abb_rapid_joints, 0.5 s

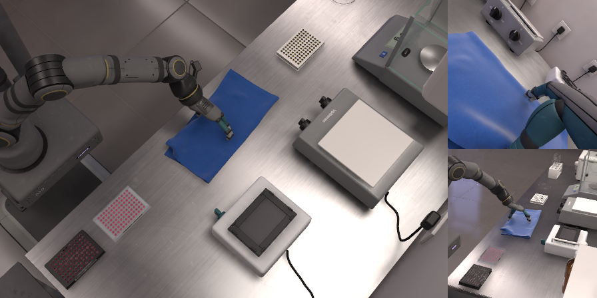R joints -43 35 22 94 108 -49 -77, 408 402 919, 12 1 -99, 99 7 12, 81, tips 13 -16 100, 17 94 102, 3 96 102. Torso joints 533. Camera 862 -77 2295, -26 30 -92, 74 67 1
MoveAbsJ [-42.8,35.1,21.6,93.9,108.2,-49.0,-77.0], vmax, fine, tool0;
g_MoveTo 80.6;
Set_thumb [12.8,-16.2,100.2];
Set_index [17.5,94.3,102.0];
Set_middle [3.5,95.6,102.1];
Set_torso [532.6];

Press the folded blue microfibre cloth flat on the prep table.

MoveAbsJ [-42.4,35.7,21.7,93.6,108.6,-48.5,-77.4], vmax, fine, tool0;
Set_thumb [12.9,-16.2,100.5];
Set_index [17.5,96.3,100.7];
Set_middle [3.8,95.3,101.6];
